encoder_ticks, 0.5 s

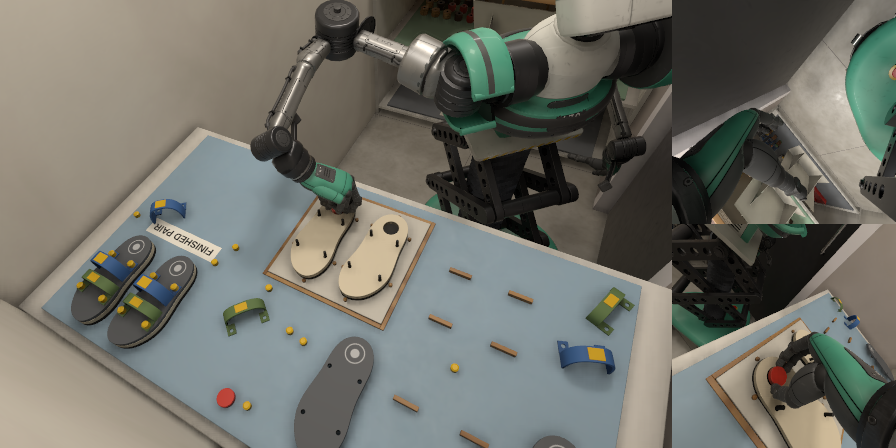R joints 91 143 -85 112 134 -91 -101, 159 -509 892, 0 -1 -100, 35 94 -1, 25, tips 15 24 125, 24 64 125, 6 63 125, -10 43 56, -22 42 51. L joints -52 15 0 137 -6 -102 59, 12 276 602, -77 -19 -61, -26 -78 57, 96, tips 15 12 123, 21 -106 124, 4 -106 125, -13 -107 122, -28 -104 102. Torso joints 159. Base. Camera 705 -572 1596, -58 5 -81, 23 97 -10
3087,3671,1086,3325,3578,1010,894,25,15,24,125,24,64,125,6,63,125,-10,43,56,-22,42,51,1452,2220,2049,3611,1976,884,2719,96,15,12,123,21,-106,124,4,-106,125,-13,-107,122,-28,-104,102,159,0,0,2048

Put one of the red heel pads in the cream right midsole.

3087,3670,1080,3323,3576,1012,890,48,15,13,124,24,79,125,6,78,125,-10,41,62,-21,40,56,1452,2220,2048,3612,1975,883,2720,96,15,12,123,21,-106,124,4,-106,125,-13,-107,122,-28,-104,102,159,0,0,2048
